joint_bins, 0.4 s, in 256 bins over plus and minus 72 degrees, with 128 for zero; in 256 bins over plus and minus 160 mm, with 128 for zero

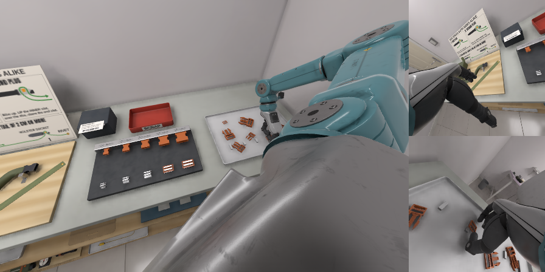R joints 44 98 -81 95 112 -81 -159, 160 -542 7, 0 0 -100, -83 56 0, 18, tips 16 24 105, 17 70 106, 6 43 73. L joints 52 36 -24 129 41 -116 44, 462 226 227, 0 0 -100, -100 0 0, 96, tips 15 12 123, 21 -106 124, 4 -106 125. Torso joints 327. Base. Head -49 52. Camera 111 -57 526, 41 -47 -78, -75 -66 0

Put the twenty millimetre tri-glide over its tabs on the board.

127 127 127 127 128 129 128 45 128 126 128 128 129 129 128 128 129 128 128 128 128 128 128 128 255 128 128 128 128 128 128 128 128 128 128 128 128 128 128 128
